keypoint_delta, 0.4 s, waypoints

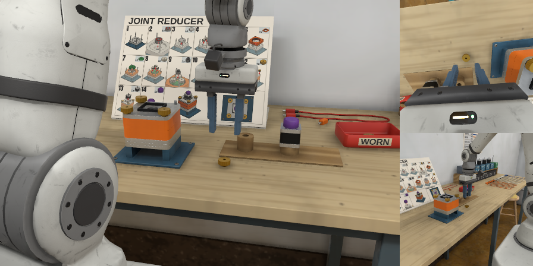R 47 252 702, -1 100 0, -97 -1 24, 38. Base. Camera 334, 0 35 94, 100 1 0

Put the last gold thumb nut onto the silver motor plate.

R498567498502499501502500499
